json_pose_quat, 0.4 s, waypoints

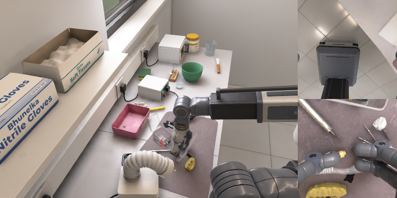R 452 -528 7, -1 0 -100, -89 -46 1, 16, tips 0 -17 129, 12 16 130, -12 16 130. L 666 -81 248, 0 0 -100, 0 -100 0, 126, tips 0 75 145, 12 -74 147, -12 -74 147. Camera 882 68 856, -35 -71 -61, -89 46 -3
{"right": {"position": [0.452, -0.528, 0.007], "rotation": [0.004, 0.854, -0.521, -0.002], "gripper": 0.016, "thumb": [0.000, -0.017, 0.129], "index": [0.012, 0.016, 0.130], "middle": [-0.012, 0.016, 0.130]}, "left": {"position": [0.666, -0.081, 0.248], "rotation": [0.001, -1.000, 0.000, -0.001], "gripper": 0.126, "thumb": [0.000, 0.075, 0.145], "index": [0.012, -0.074, 0.147], "middle": [-0.012, -0.074, 0.147]}}

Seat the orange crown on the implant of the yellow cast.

{"right": {"position": [0.448, -0.530, 0.009], "thumb": [0.000, -0.018, 0.130], "index": [0.012, 0.016, 0.131], "middle": [-0.012, 0.016, 0.131]}}
